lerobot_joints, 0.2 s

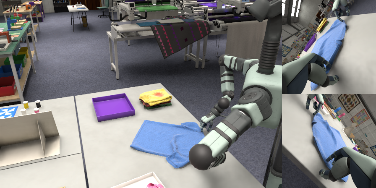R joints 88 49 13 131 -39 35 -116, 308 -163 20, 8 7 -99, 75 65 10, 18, tips 12 18 104, 13 60 105, 6 36 63, -8 34 55. L joints 59 58 45 135 -37 46 -131, 288 128 18, 8 -6 -99, -81 57 -10, 18, tips 13 -18 104, 13 -60 105, 5 -36 62, -8 -34 56. Torso joints 798. Base. Camera 102 1136 893, 40 -81 -44, -90 -43 -3
{"right_j1.pos": 88.4, "right_j2.pos": 49.4, "right_j3.pos": 13.0, "right_j4.pos": 131.4, "right_j5.pos": -39.3, "right_j6.pos": 35.1, "right_j7.pos": -115.9, "right_grip.pos": 22, "right_thumb_x.pos": 12.3, "right_thumb_y.pos": 18.0, "right_thumb_z.pos": 104.2, "right_index_x.pos": 12.9, "right_index_y.pos": 60.2, "right_index_z.pos": 105.4, "right_middle_x.pos": 5.6, "right_middle_y.pos": 36.5, "right_middle_z.pos": 62.5, "right_ring_x.pos": -8.3, "right_ring_y.pos": 33.8, "right_ring_z.pos": 55.5, "left_j1.pos": 59.3, "left_j2.pos": 57.8, "left_j3.pos": 44.8, "left_j4.pos": 134.7, "left_j5.pos": -37.0, "left_j6.pos": 46.1, "left_j7.pos": -131.0, "left_grip.pos": 22, "left_thumb_x.pos": 12.9, "left_thumb_y.pos": -17.9, "left_thumb_z.pos": 104.3, "left_index_x.pos": 12.9, "left_index_y.pos": -60.1, "left_index_z.pos": 105.5, "left_middle_x.pos": 5.5, "left_middle_y.pos": -36.4, "left_middle_z.pos": 62.3, "left_ring_x.pos": -8.2, "left_ring_y.pos": -34.0, "left_ring_z.pos": 55.7, "t1.pos": 797.6, "forward.pos": 0.0, "left.pos": 0.0, "turn_left.pos": 0.0}

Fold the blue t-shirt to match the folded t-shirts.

{"right_j1.pos": 89.6, "right_j2.pos": 49.9, "right_j3.pos": 12.5, "right_j4.pos": 132.5, "right_j5.pos": -38.9, "right_j6.pos": 35.2, "right_j7.pos": -116.1, "right_grip.pos": 22, "right_thumb_x.pos": 12.5, "right_thumb_y.pos": 17.7, "right_thumb_z.pos": 104.2, "right_index_x.pos": 12.9, "right_index_y.pos": 60.0, "right_index_z.pos": 105.3, "right_middle_x.pos": 5.6, "right_middle_y.pos": 36.4, "right_middle_z.pos": 62.6, "right_ring_x.pos": -8.3, "right_ring_y.pos": 33.8, "right_ring_z.pos": 55.6, "left_j1.pos": 59.7, "left_j2.pos": 58.3, "left_j3.pos": 44.7, "left_j4.pos": 135.7, "left_j5.pos": -36.9, "left_j6.pos": 46.5, "left_j7.pos": -131.3, "left_grip.pos": 22, "left_thumb_x.pos": 12.8, "left_thumb_y.pos": -18.4, "left_thumb_z.pos": 104.2, "left_index_x.pos": 12.9, "left_index_y.pos": -60.2, "left_index_z.pos": 105.4, "left_middle_x.pos": 5.5, "left_middle_y.pos": -36.5, "left_middle_z.pos": 61.7, "left_ring_x.pos": -8.2, "left_ring_y.pos": -34.0, "left_ring_z.pos": 55.8, "t1.pos": 797.7, "forward.pos": 0.1, "left.pos": 0.1, "turn_left.pos": 0.0}
